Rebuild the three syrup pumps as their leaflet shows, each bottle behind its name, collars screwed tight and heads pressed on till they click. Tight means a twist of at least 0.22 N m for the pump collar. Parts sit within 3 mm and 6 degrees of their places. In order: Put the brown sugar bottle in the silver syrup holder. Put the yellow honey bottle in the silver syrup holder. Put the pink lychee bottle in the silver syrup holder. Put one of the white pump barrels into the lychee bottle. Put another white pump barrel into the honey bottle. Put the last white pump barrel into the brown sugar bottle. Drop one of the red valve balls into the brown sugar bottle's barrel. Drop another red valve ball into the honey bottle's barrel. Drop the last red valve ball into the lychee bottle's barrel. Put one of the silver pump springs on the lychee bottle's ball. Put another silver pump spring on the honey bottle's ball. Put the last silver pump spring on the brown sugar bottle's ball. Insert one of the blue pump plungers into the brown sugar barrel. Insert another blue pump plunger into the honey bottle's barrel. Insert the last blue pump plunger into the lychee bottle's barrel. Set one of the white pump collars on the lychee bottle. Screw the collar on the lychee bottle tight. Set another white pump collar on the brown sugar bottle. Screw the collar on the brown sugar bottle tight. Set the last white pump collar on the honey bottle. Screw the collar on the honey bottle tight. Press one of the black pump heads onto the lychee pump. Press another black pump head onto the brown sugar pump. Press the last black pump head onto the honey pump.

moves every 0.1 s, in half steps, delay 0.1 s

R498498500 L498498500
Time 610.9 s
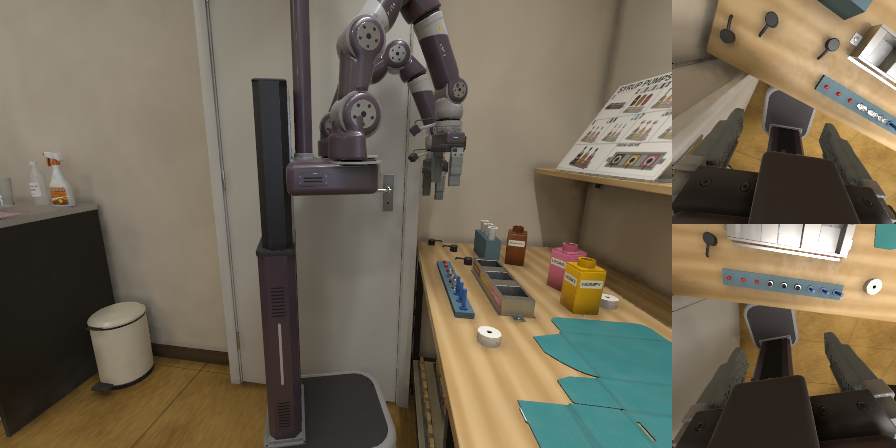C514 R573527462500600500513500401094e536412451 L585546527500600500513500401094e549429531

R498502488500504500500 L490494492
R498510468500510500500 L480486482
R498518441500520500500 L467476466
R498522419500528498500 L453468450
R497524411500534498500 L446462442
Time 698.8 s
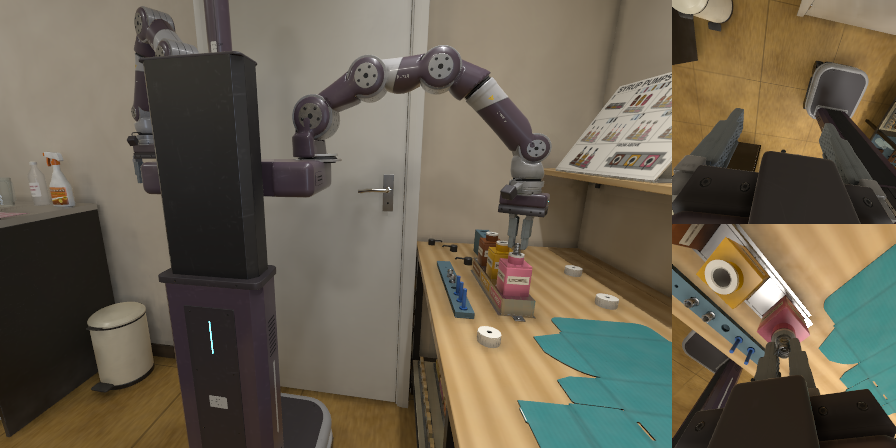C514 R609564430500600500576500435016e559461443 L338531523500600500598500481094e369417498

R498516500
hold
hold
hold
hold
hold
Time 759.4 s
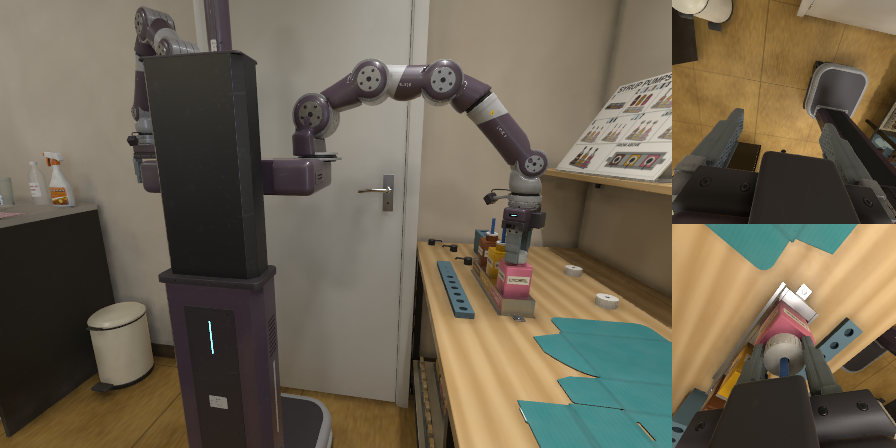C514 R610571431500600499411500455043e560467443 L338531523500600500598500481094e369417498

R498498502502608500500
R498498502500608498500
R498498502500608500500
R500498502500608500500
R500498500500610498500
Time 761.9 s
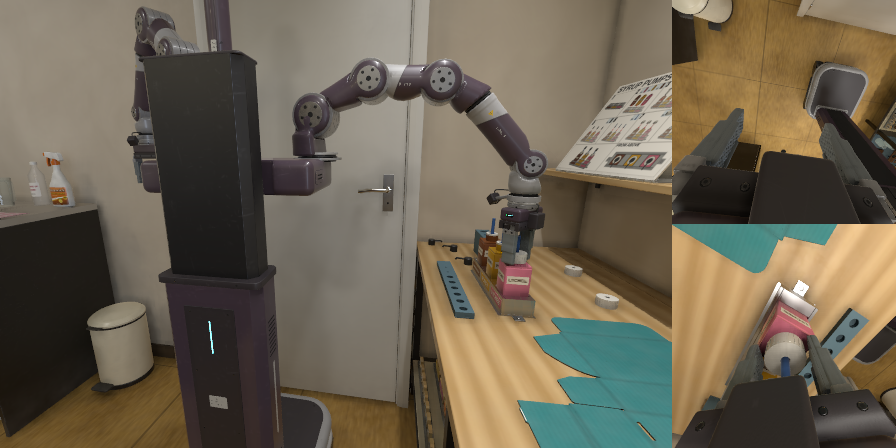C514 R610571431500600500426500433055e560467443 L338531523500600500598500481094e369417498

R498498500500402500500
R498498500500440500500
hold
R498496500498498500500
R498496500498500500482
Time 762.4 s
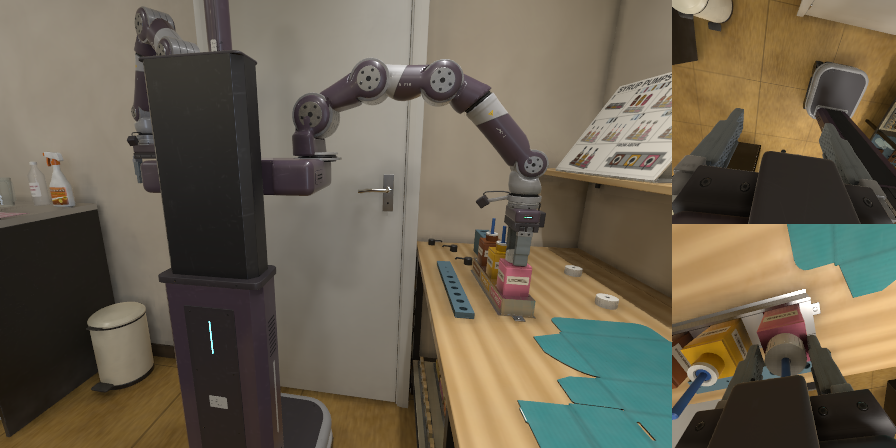C514 R610571431500600500475500403055e560467443 L338531523500600500598500481094e369417498

hold
hold
hold
R500498500500508500500
R500500502500542500500
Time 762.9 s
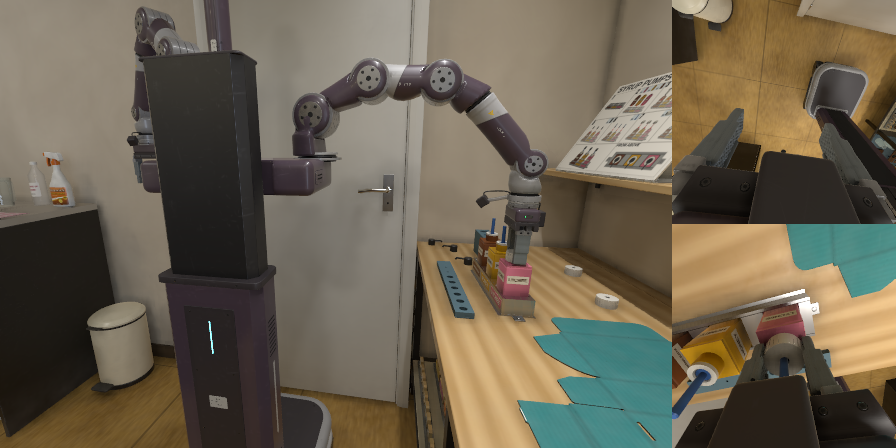C514 R610571431500600500475500403043e560467443 L338531523500600500598500481094e369417498

R498500502500578500490
R498500502500594498500
R498500500502596500500
R500500500502596500500
R500500502500594500500
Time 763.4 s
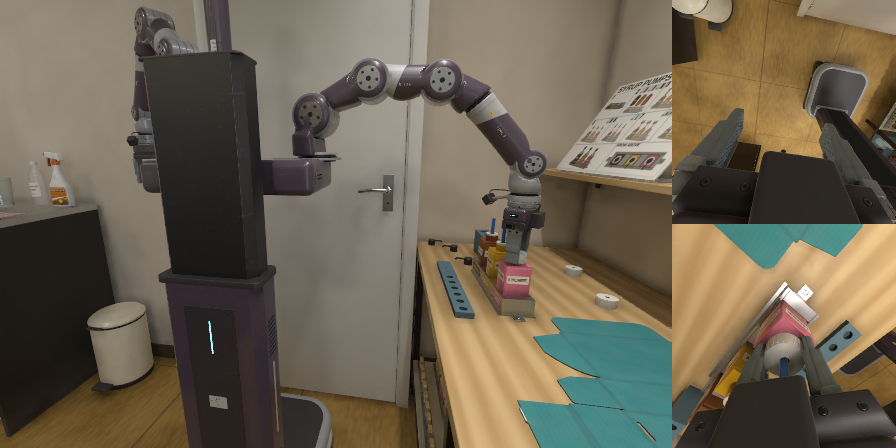C514 R610571431500600500414500449043e560467443 L338531523500600500598500481094e369417498

R498500502500594500500
R498500502500596500500
R498500502502598500500
R498500502502596500500
R498500502500594500500
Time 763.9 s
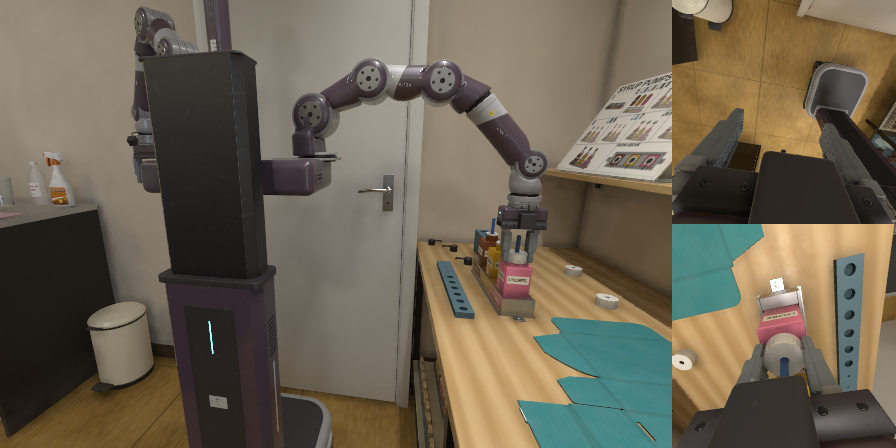C514 R610571431500600500408500538043e560467443 L338531523500600500598500481094e369417498

R498500502500598500500
R500500502500600500500
R498500500500592500500
R496500501500558498500
R496500501500524500500
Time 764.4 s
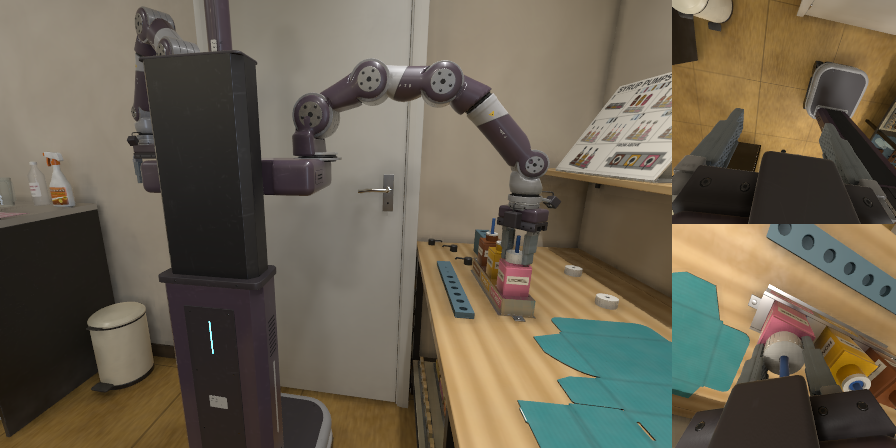C514 R610572431500600500467500594044e560467443 L338531523500600500598500481094e369417498

hold
hold
R498498502500502500515
R498498502500502500513
R498498500
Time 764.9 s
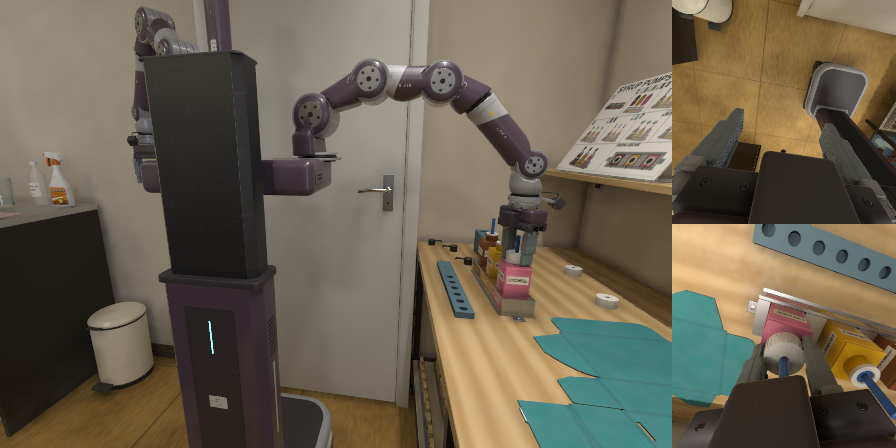C514 R610572431500600500471500596058e560467443 L338531523500600500598500481094e369417498

hold
R498494500
R498476502
R500454502500500498500
R504428501504498489500
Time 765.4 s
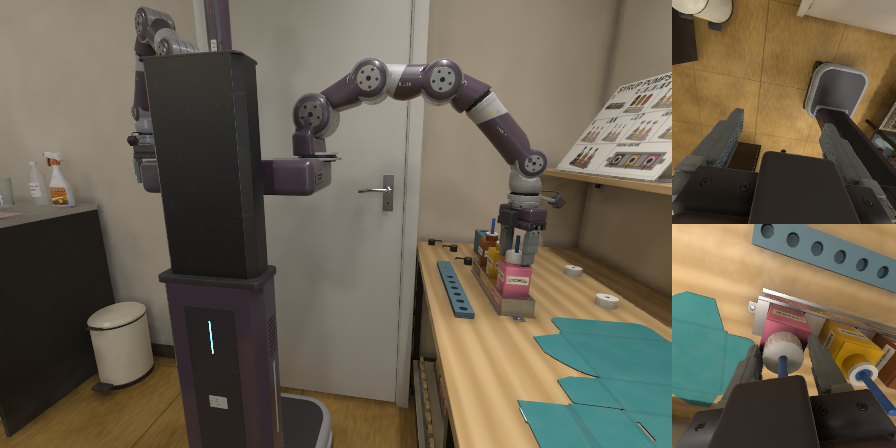C514 R610568431500600500472500596056e559463443 L338531523500600500598500481094e369417498

R507412505506496480500
R513414516507492474500
R521422533511490471500
R519436553513488471500
R514444569513488471500
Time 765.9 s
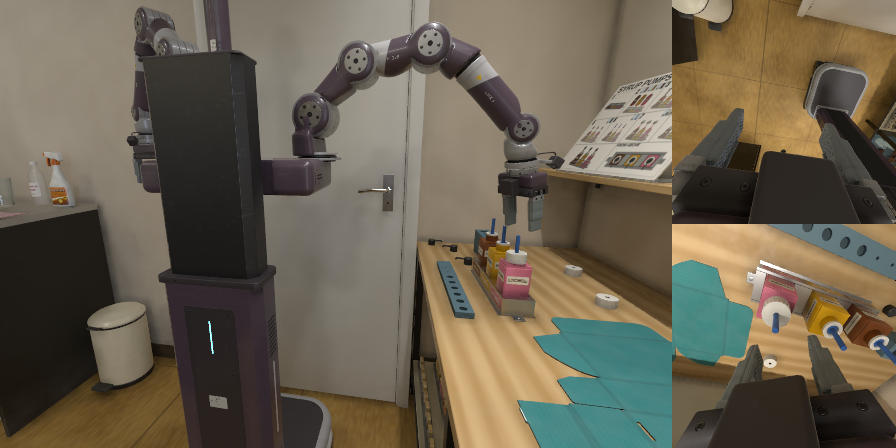C514 R614547436522597508466500594056e550444445 L338531523500600500598500481094e369417498

R507448574513488473500
R499450576511490473500
R495464558508492480500
R495478538506494489500
R498490519
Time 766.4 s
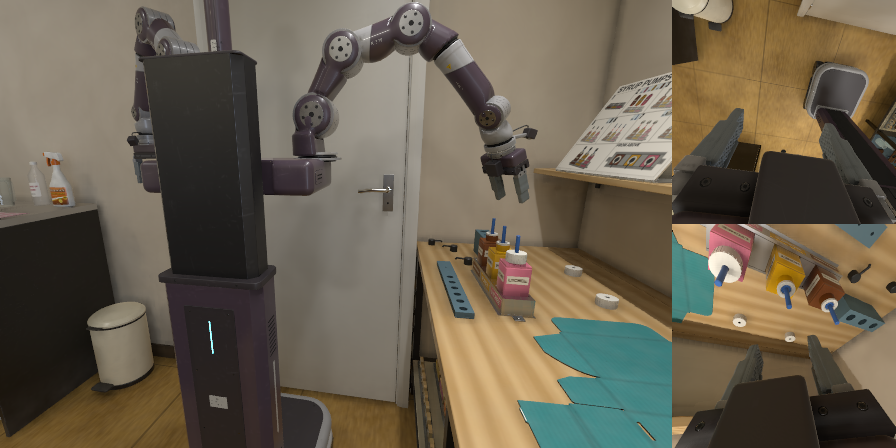C514 R615535454542589518458501591056e541435451 L338531524500600500598500481094e369417498

hold
hold
hold
hold
B504495500
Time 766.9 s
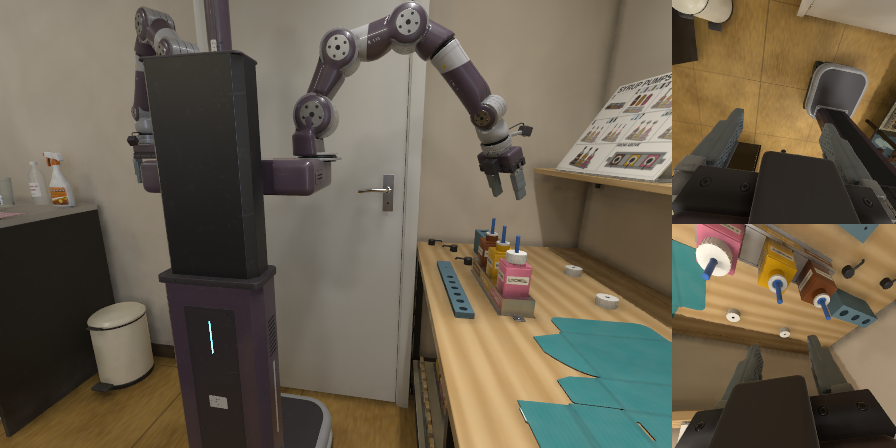C514 R615535455542588520457500590056e541435452 L338531523500600500598500481094e369417498

B512485500
B520475500
B527467499
B533459499
R505502503 B537455500
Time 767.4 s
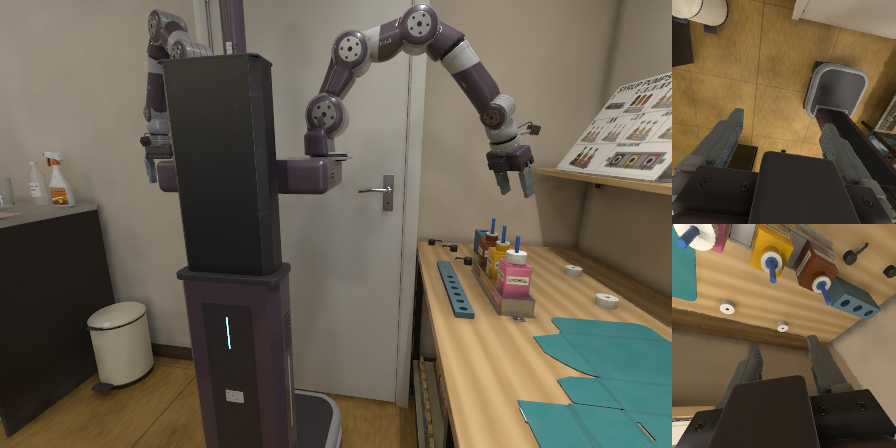C514 R628534462543588520457500590056e558436461 L351531531500600500598500481094e386417507

B538453500
B537454499
B534457499
B530463500
B525470500
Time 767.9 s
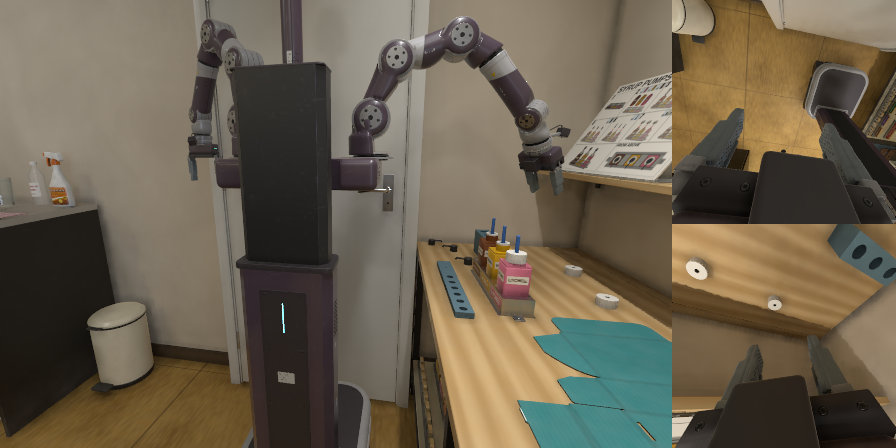C514 R657535478542588519458500591056e585435475 L381531547500600500598500481094e413417522

B517479499
B509489500
hold
hold
hold
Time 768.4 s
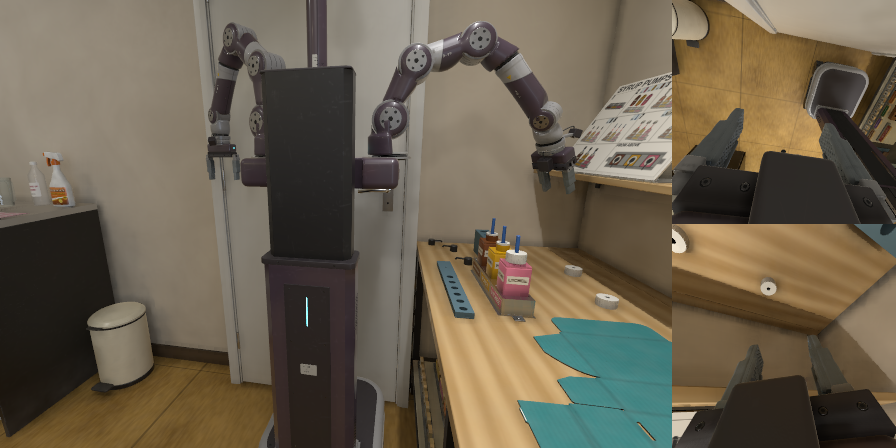C514 R666534482542588520457500590056e591435479 L389531551500600500598500481094e420417526

hold
hold
hold
hold
hold
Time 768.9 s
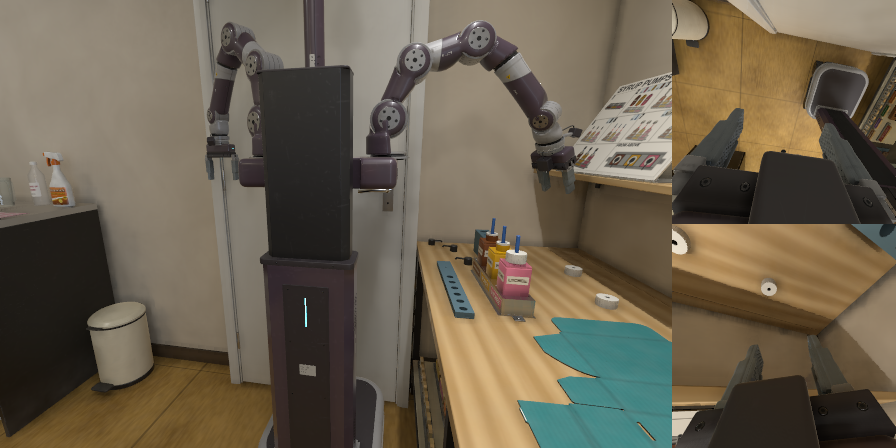C514 R666535482542588520457500591056e592435479 L389531551500600500598500481094e420417526

hold
R498510500e500512500 L498510500e500512500
R500528500e500528500 L500528500e500528500
R500540502e500540500 L500542500e498540500
R500546500e502546500 L500548500e496546503
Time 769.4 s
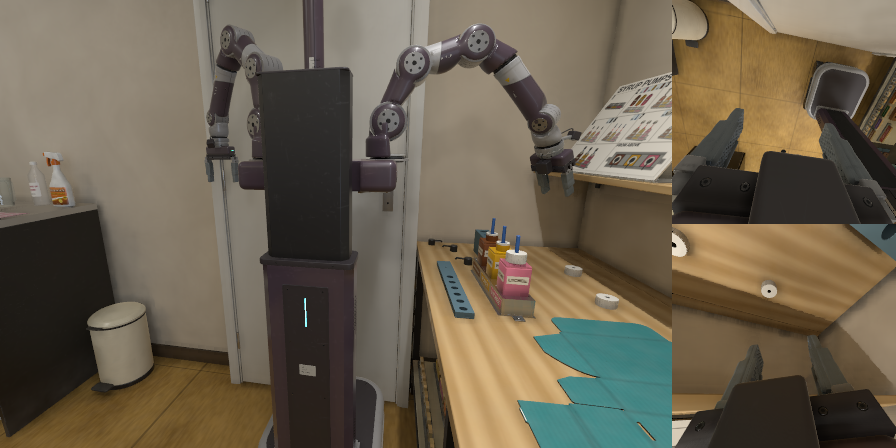C514 R665539482542588520457500591056e592441479 L389535551500600500598500481094e420423526

R498550500e502548500 L498552500e497548505
R498546500e502546500 L498548500e498546502
R498536500e498540500 L498536502e504540497
R500522500e494528501 L500522502e509530494
R500506500
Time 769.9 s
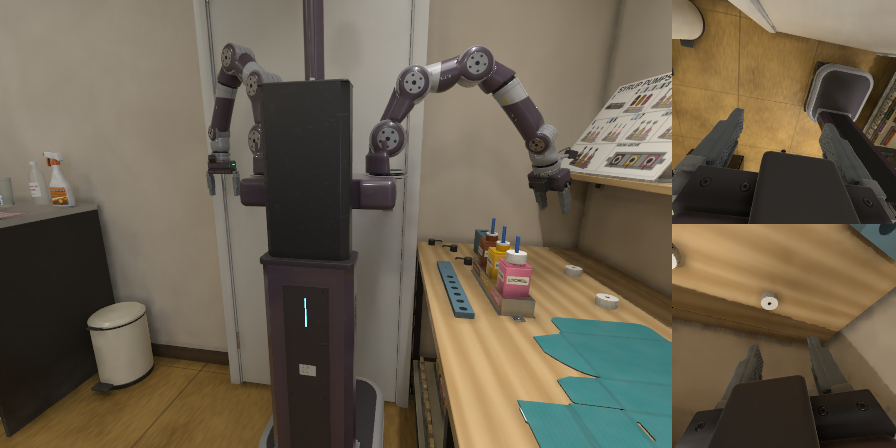C514 R665551482542588520457500590056e592452479 L389548551500600500598500481094e420434526

hold
hold
hold
L498500500
R496508503
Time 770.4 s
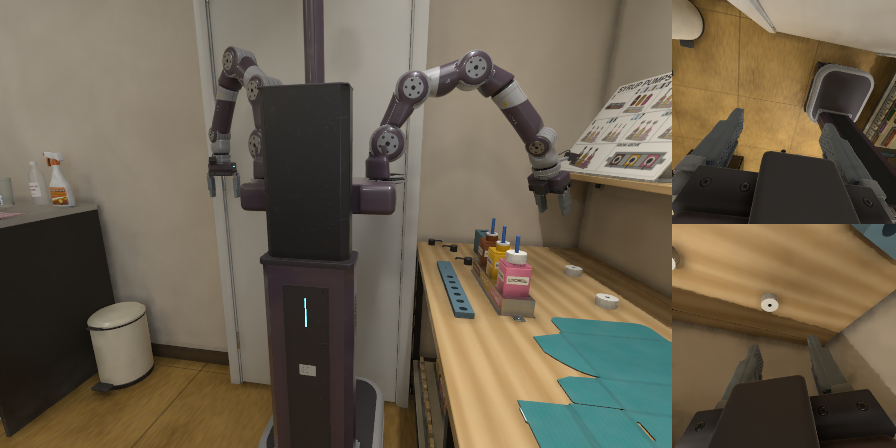C514 R665551482543588520458500591056e592452479 L389548551500600500598500481094e420434525

R493524505
R489544508
R484570509
R487586509500502500506
R503592504
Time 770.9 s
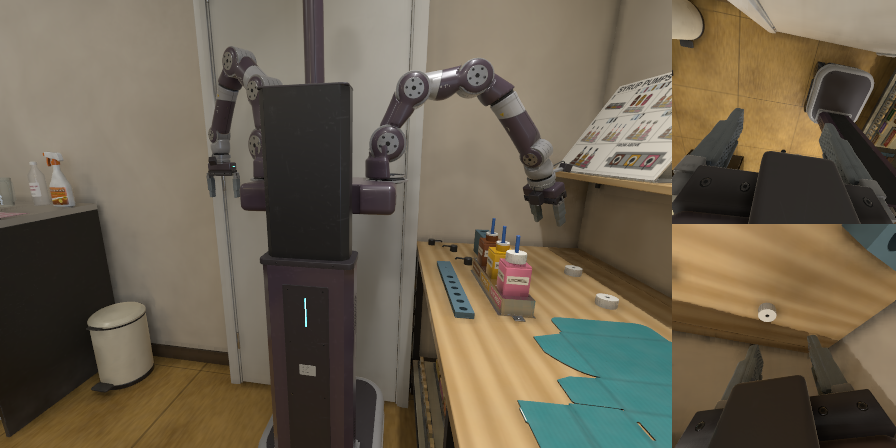C514 R663564484542588520458500591056e595463479 L389548551500600500598500481094e420434525

R526588497
R553574491500502498500
R573558489
R578544491
R570532492
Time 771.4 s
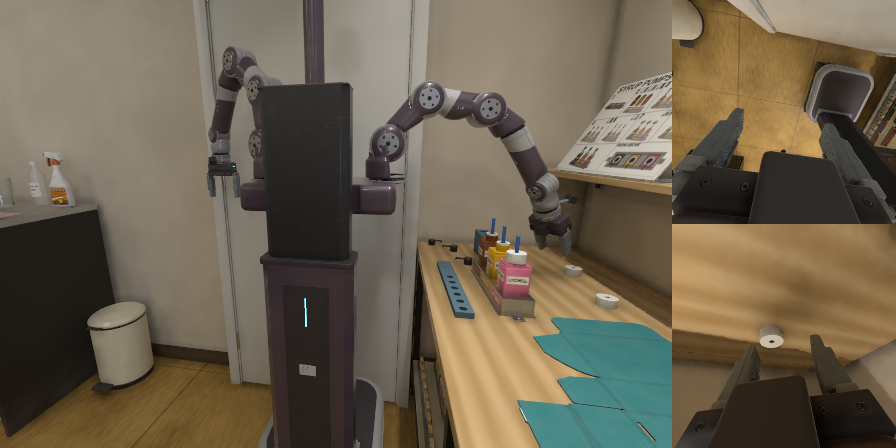C514 R676585483542589519458500591062e608483478 L389548551500600500598500481094e420434525

R550518494
R530506496
hold
hold
hold
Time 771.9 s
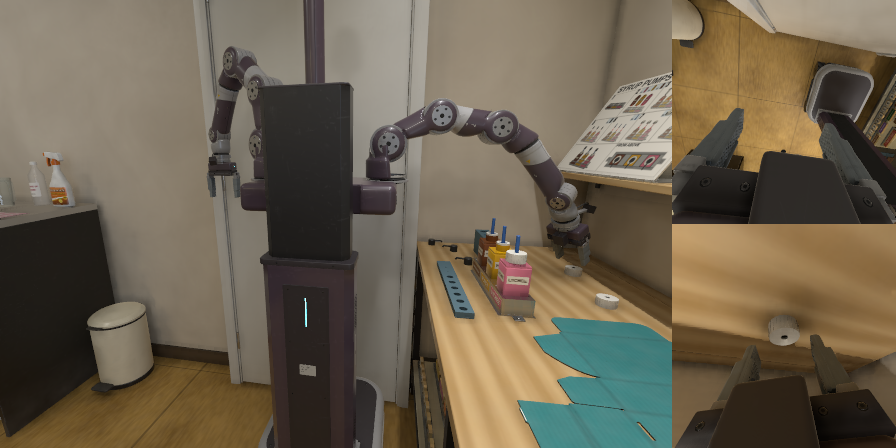C514 R685590482543588519459500591062e612489477 L389548551500600500598500481094e420434526

R500498500
hold
R500498500
R500498500
R500498500
hold
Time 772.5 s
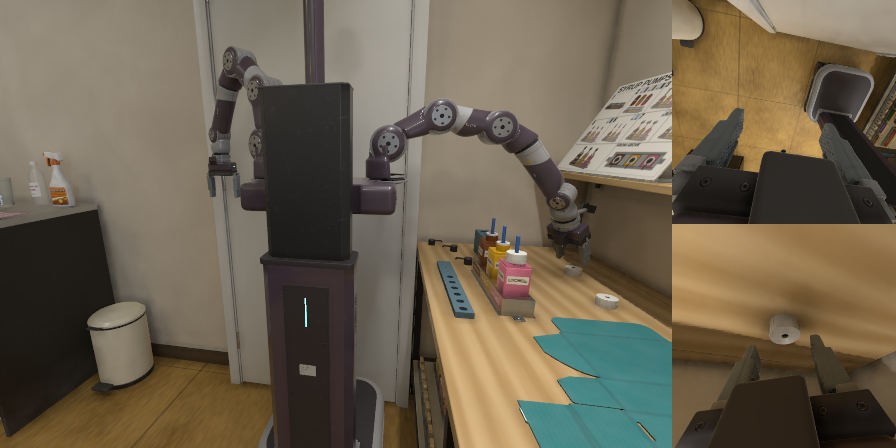C514 R686590482543588519459501591062e612490477 L389548551500600500598500481094e420434525

hold
R509514506
R519532513502500502500
R519540513
R516536509
R511528506
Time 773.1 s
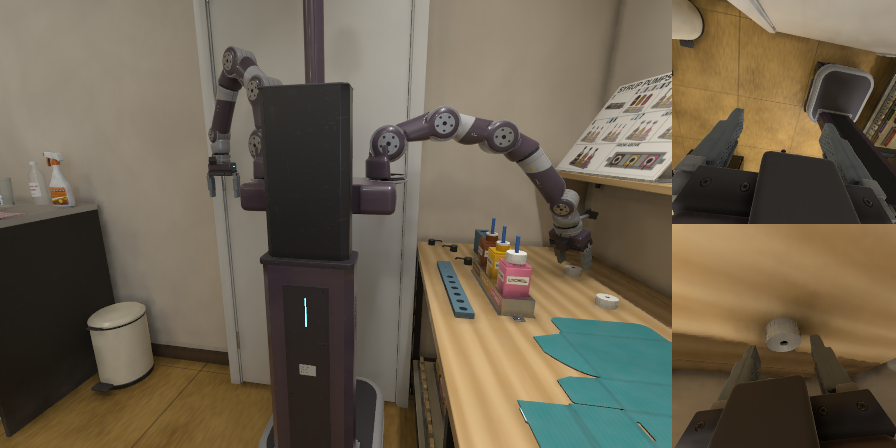C514 R689597484542589520459499591062e614500478 L389548551500600500598500481094e420434525

R507516503
R502506502
hold
hold
R498498500500500498468
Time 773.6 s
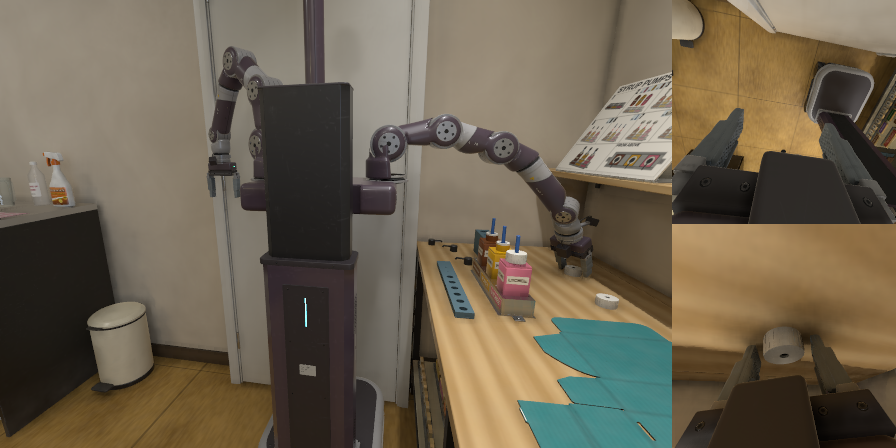C514 R691600484542588520459499591062e615503479 L389548551500600500598500481094e420434525

hold
hold
hold
R498496500
R492488500500498500500
R483476497500496500500
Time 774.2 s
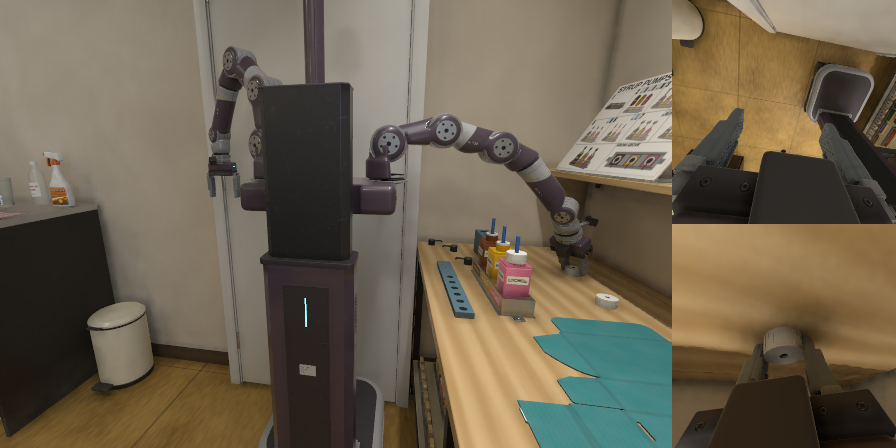C514 R691600484543588520458500591043e614502479 L389548551500600500598500481094e420434525

R462460495500486500500
R442450495500476502500
R430444496500470502500
R425444494500466502500
R429444494500462502500
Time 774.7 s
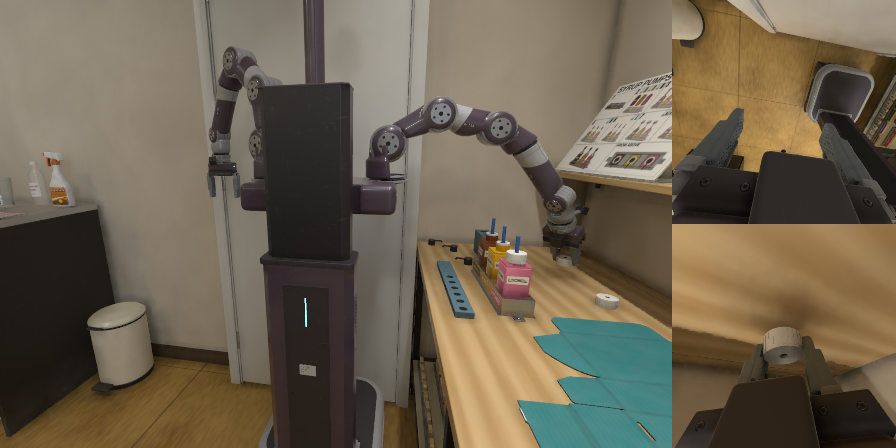C514 R677588483539588527442500582043e608484475 L389548551500600500598500481094e420434525

R435446491500462502500
R439448492500462502500
R440450496500462502500
R442450493500462502500 L498500500
R441448489501462504500
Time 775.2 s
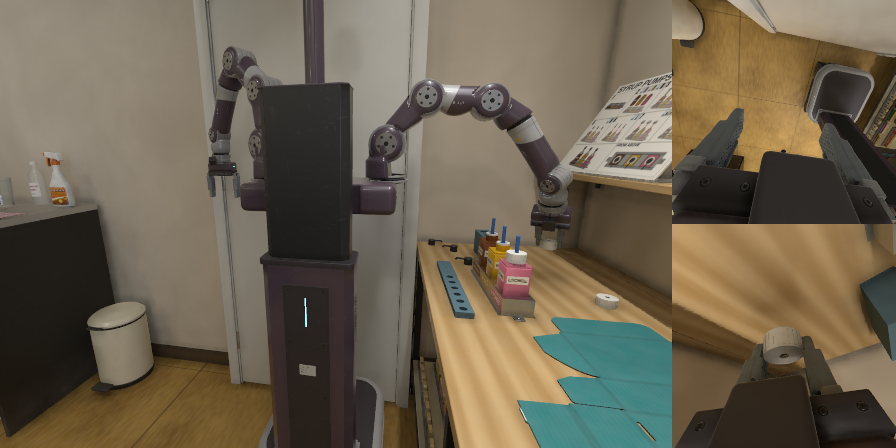C514 R660574481528588539418501557043e599470470 L389548551500600500598500481094e420434525

R442446487501462504500
R443446489500462502500
R439448490500464502500
R433452489500464502500
R425454491500462502500
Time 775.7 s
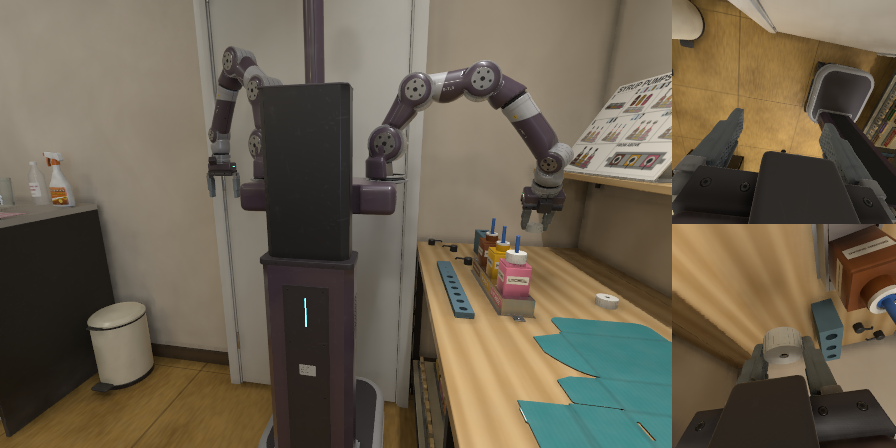C514 R644559477513588545403501526043e591458467 L389548551500600500598500481094e420434525

R419458492500462502500
R411462491500464502500e467452496 Le502500500
R409466492500466502500
R430474496501474504500
R455484497499484504500
